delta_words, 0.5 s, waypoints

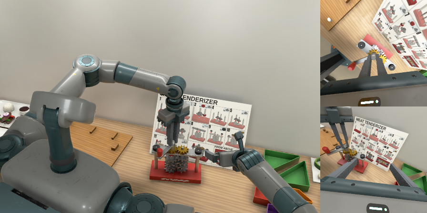R 270 941 1074, -14 54 83, 99 0 17, 128. L 75 981 1181, 0 100 0, 76 0 65, 18. Base. Camera 1169, 1 57 82, 100 -2 0

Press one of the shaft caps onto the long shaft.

R right 0 L down 8 tipaway 0 close 18 B500500500
